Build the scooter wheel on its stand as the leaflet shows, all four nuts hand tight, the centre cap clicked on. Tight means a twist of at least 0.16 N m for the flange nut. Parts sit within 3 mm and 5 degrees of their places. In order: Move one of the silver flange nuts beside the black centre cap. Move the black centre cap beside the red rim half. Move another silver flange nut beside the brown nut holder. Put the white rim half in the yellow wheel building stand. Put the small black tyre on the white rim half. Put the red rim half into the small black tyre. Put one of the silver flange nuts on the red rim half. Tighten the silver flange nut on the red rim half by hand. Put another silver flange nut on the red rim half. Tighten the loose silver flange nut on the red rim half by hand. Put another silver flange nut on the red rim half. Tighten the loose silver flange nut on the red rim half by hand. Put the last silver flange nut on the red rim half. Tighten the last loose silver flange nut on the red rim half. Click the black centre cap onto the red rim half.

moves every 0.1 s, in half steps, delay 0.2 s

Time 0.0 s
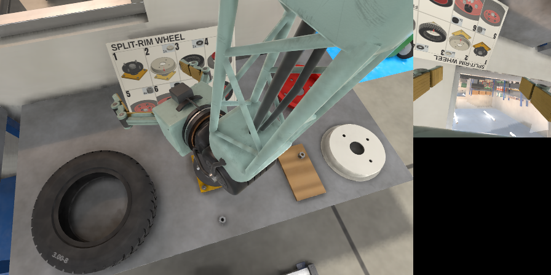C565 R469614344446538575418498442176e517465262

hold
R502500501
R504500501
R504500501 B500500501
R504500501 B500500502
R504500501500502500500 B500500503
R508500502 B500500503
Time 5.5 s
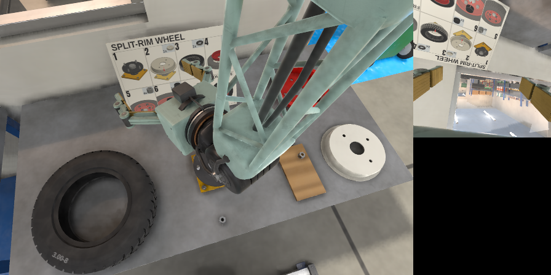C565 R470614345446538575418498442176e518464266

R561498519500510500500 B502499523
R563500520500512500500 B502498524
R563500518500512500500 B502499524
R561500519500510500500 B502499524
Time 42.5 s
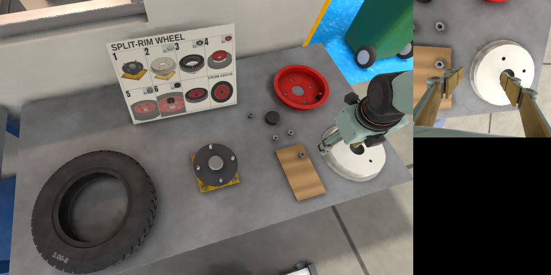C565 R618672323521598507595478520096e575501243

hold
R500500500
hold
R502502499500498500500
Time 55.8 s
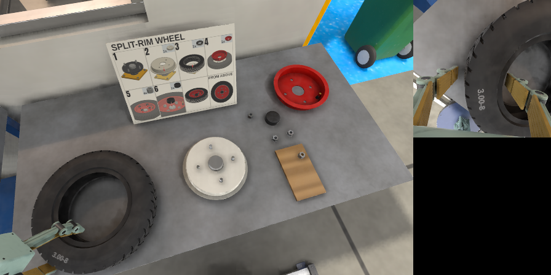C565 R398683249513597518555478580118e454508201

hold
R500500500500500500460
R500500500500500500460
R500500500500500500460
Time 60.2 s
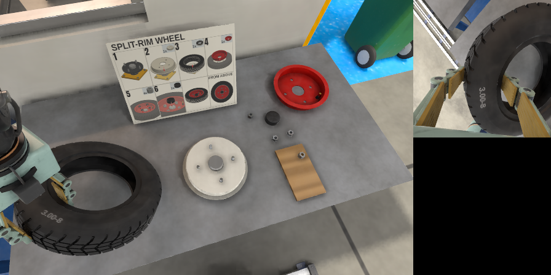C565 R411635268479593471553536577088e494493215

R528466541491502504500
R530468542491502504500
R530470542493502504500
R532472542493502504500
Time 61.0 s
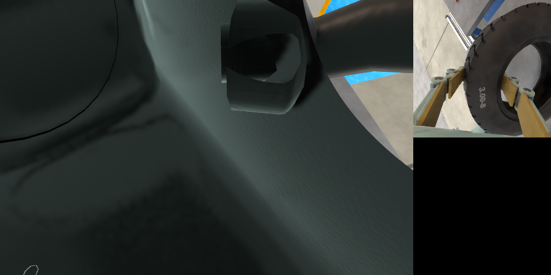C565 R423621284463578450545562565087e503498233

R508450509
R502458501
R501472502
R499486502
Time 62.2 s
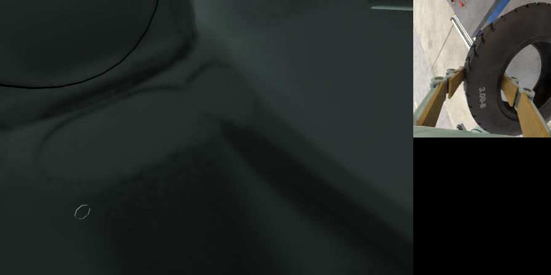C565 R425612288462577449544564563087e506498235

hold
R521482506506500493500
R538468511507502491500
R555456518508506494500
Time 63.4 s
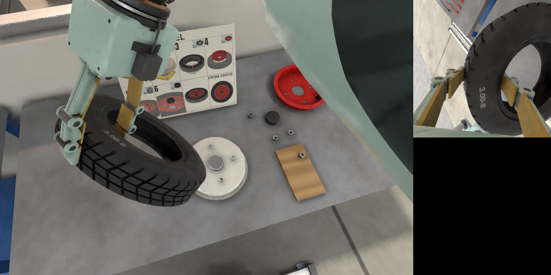C565 R454596296454577455552564557087e523491228

R580486525506508493500
R582490525506510493500
R586490527505512491500
R585490524505510491500
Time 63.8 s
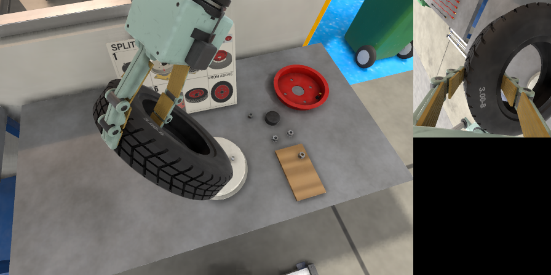C565 R472594301451577460556564552087e532489226

R582492525506508493500
R584492526504510493500
R584492526503512490500
R585492524505510491500
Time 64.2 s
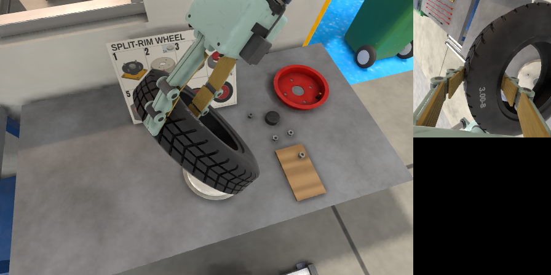C565 R490594307447577464560564547087e540488226

R583494524506508493500
R582500525505510491500
R578510524503510490500
R562532518
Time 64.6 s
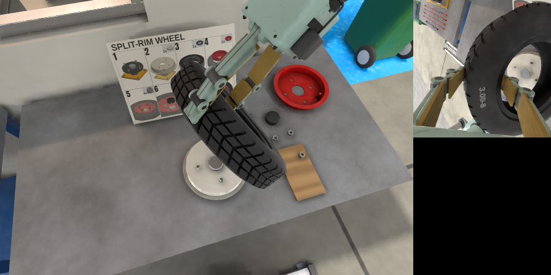C565 R508594312444577469564564542087e548489227

R540554511504500493500
R519560505
R508552502
R500538500
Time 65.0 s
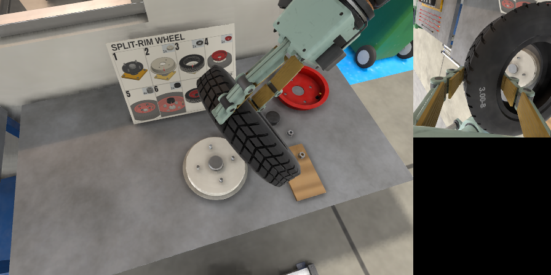C565 R520604315443577471566564540087e555491231

R500528500
R504518499
R504512499
R502502501
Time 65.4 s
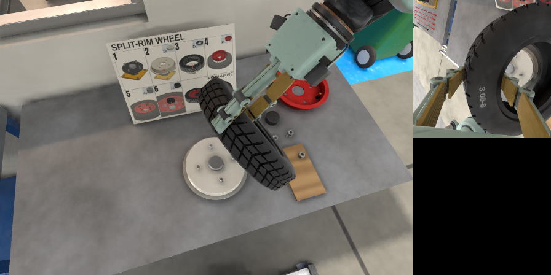C565 R520614315444577471566563540087e555494236

R502496501
hold
hold
R500492500504500493500
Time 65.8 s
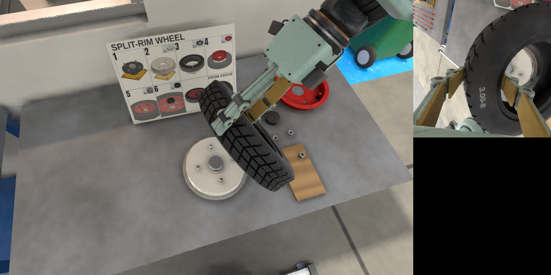C565 R520616315444578470567563540087e555494237

R497494497507500491500
R493498494505500489500
R488504490506500487500
R480512488508500486500
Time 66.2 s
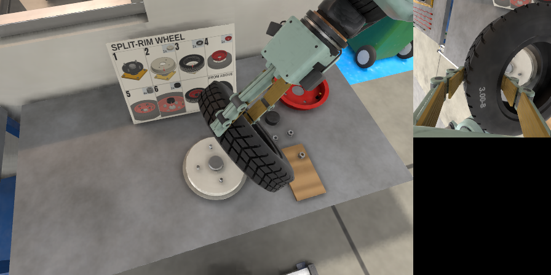C565 R519617315445579471568562540087e554494236

R473520484511498484500
R471526484512498480500
R466530480510500478500
R465526478512498479500
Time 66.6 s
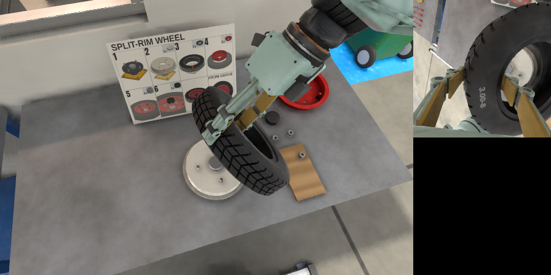C565 R514623312451583474572555543087e550492233

R467520478514498479500
R470520481514500481500
R470520481512498480500
R470524481512498480500
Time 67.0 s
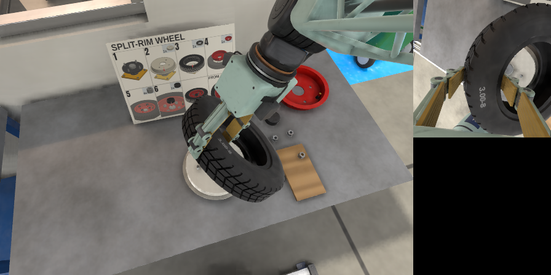C565 R505630307463591480578542545088e543489227

R470526481512498480500
R472526482513498483500
R473526484511500482500
R474528482511498482500
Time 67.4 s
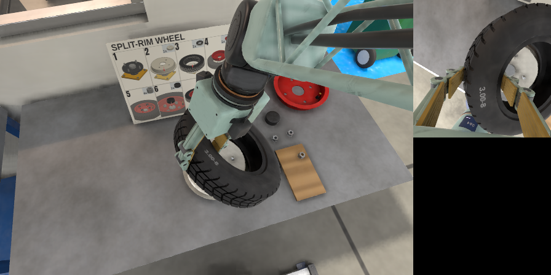C565 R498638303475596487583529548088e536486221

R476530483511498482500
R477528485511498482500
R479526488511498482500
R480524488511498484500
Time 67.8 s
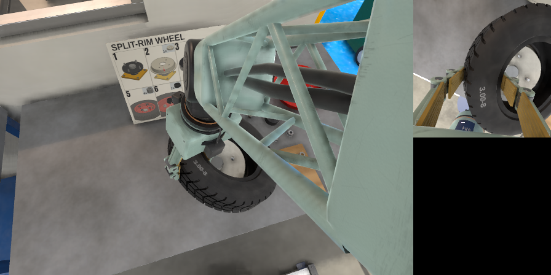C565 R492646300487599494586515550088e529486218

R481524486511498484500
R482520489508498486500
R486518490508498486500
R490512493506498487500
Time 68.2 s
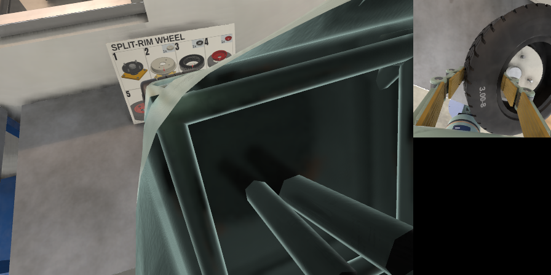C565 R488654297498600501587501550087e522486217

R491508493505498491500
R495502496504498493500
R497498495504498495500
hold
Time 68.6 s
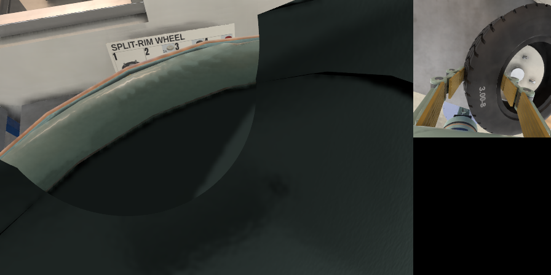C565 R486658296504600504586494550087e517487218

hold
R498492499
hold
hold
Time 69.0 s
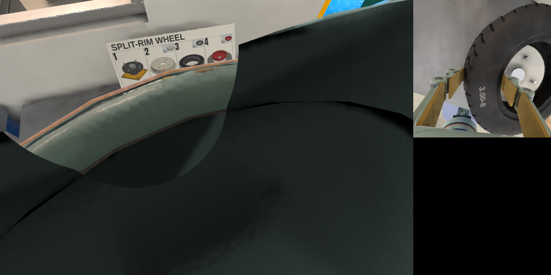C565 R486658296505600505586494550087e516488218

R497496497504498495500
R495500496504498493500
R491506493505498489500
R490510493508498486500
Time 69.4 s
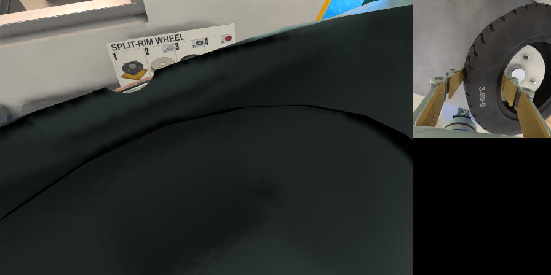C565 R485659295505600506586492550087e516488218

R488516492511500484500
R488518492509498482500
R490522493509498482500
R491522493509500484500
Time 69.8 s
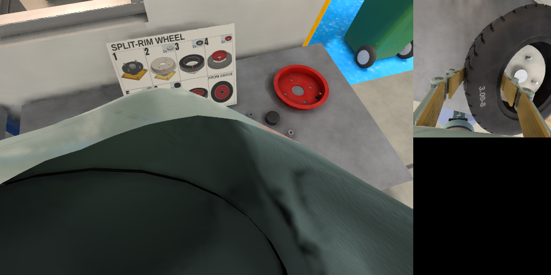C565 R483664295513599511586483549087e511489219

R493524494509500484500
R495524495506498485500
R495522495506498485500
R497518495506498487500
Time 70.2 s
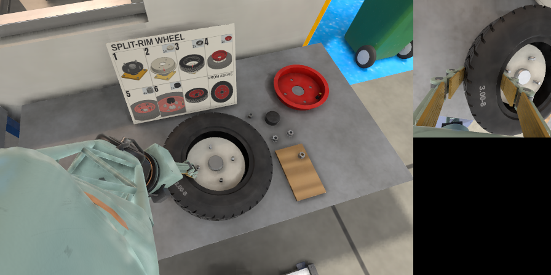C565 R481670293523596517584472547087e502493222

R499512496505498489500
R499504498
R500500500
R500502500
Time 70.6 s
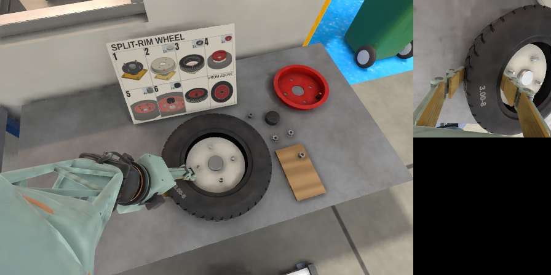C565 R480674293529594520581465547087e495496224

hold
hold
R502510501498500499521
hold
hold
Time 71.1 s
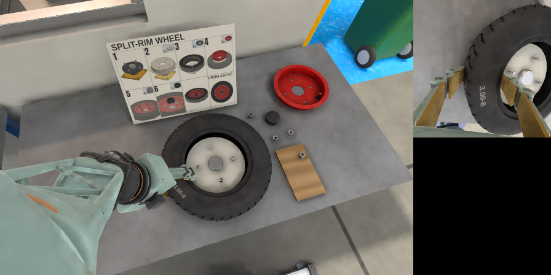C565 R480674293529594520581465547087e495496224

R500508500501498498500
hold
R501498498
hold
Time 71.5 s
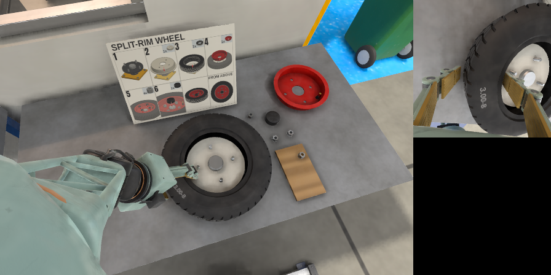C565 R480676293529594518581466547108e494497226

hold
hold
R493472496
R484442489
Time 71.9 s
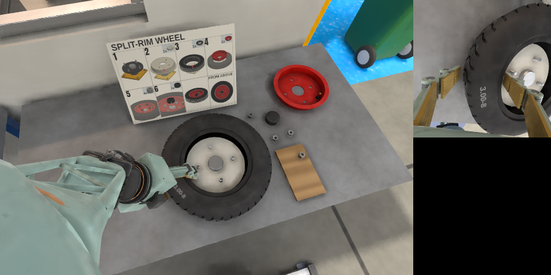C565 R481676293529594519581466548108e495497225

R479424486
R483426493500502500460
R507438519498504499460
R535456545498506499460
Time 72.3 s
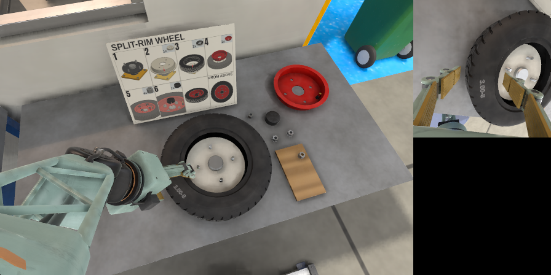C565 R478665291528594519581466548108e498492218

R555474570498510499460
R565482579498512499460
R571490587499516498460
R571494587501520498464
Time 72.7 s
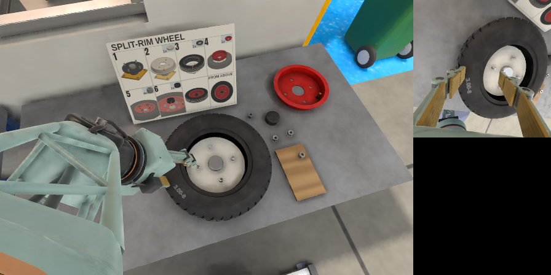C565 R484655299529594517583467544078e505490217

R570498584503520497500
R572500585504518495500
R570500584504516495500
R573500585503516497500
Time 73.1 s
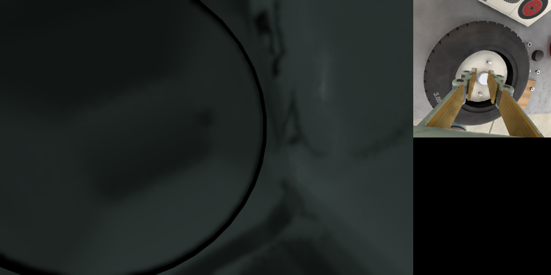C565 R499653317530595511589468533028e511494229

R573502587504516495500
R571502587504516495500
R570500584504516495500
R572500585504516495500
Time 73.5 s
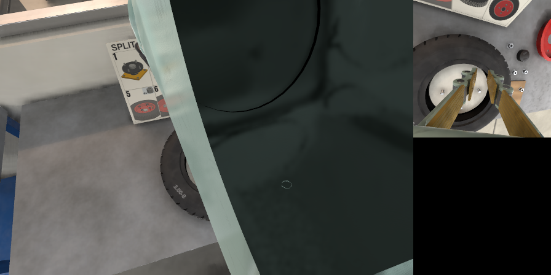C565 R515653336532594506592467522028e517500243

R571502587504516493500
R571502587504516493500
R572502585504516493500
R571502587504516493500
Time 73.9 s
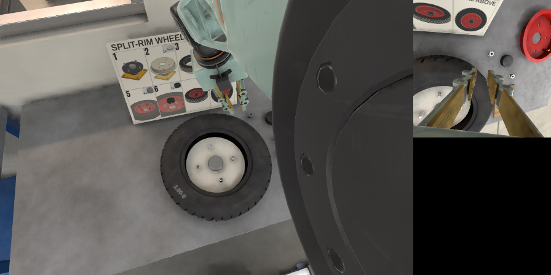C565 R530653354534594501593466510028e523509257

R569504586504516493500
R572506585504516493500
R572516585504516493500
R568528584504516493500
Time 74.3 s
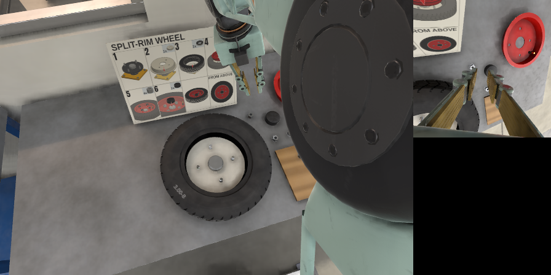C565 R546653372537593496593463498028e529521271

R566542581505516491500
R564552576505516491500
R556560568505514491500
R548564557504512493500
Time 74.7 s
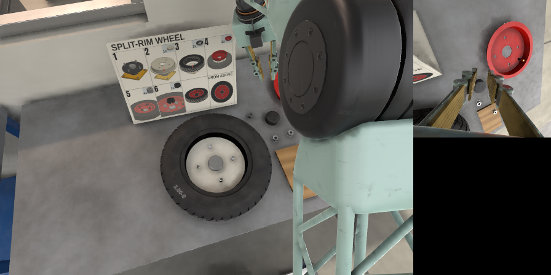C565 R561658390538592490591461486028e536539287

R534554543506506493500
R523538529505502495500
R508516515
R503508505
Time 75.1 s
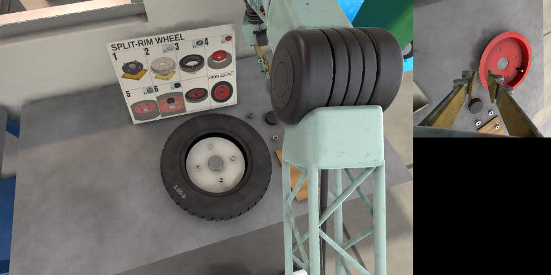C565 R572670402540591487588458477028e541559300

hold
hold
R507520504502502501500
R517538505502504501500
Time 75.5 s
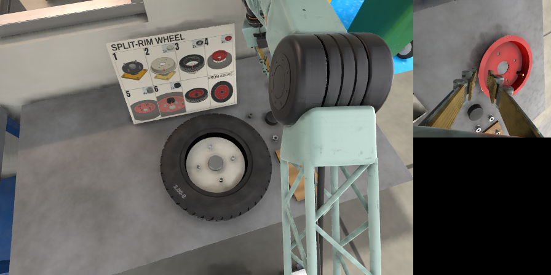C565 R573672404541590488587457476028e541561301

R520546504499504502500
R517536499
R513530498
R511524497
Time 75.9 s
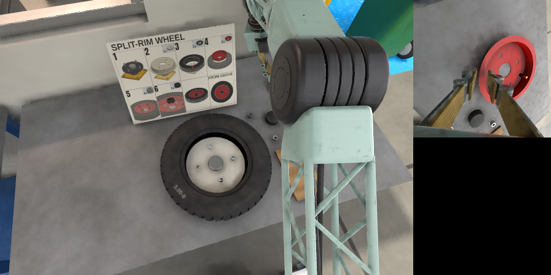C565 R576679404540591487587458474028e543564303

R509516498
R507514498502500501491
R505512497
R502506499
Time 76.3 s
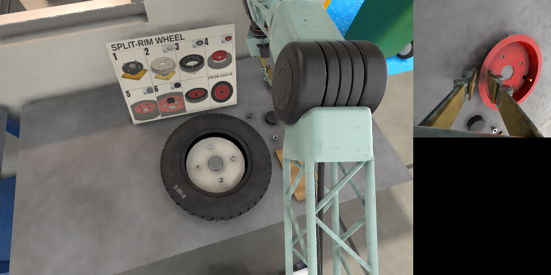C565 R578684404540591487587458474028e545566304

R502504501
hold
R500502500500500500481
hold
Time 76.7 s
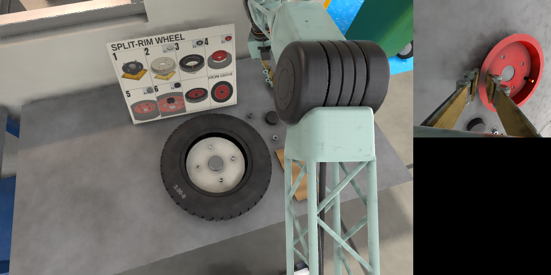C565 R579686404540591488587458473019e545566304

hold
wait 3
R502484499502500509500
R507464498505500520500
R516442496510500532500
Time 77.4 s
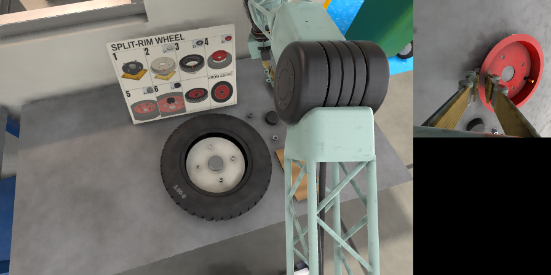C565 R579686404540591488587458474012e545566304

R522432496510500536500
R527432491511500541500
R532432490511502541500
R538434490511502541500
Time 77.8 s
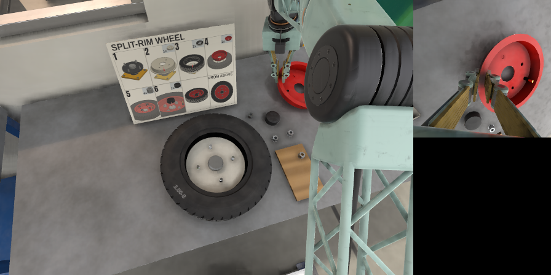C565 R581676403523597494593477472012e555554297

R543436489509500540500
R547442488509500540500
R549446487509500540500
R552450484510500538500
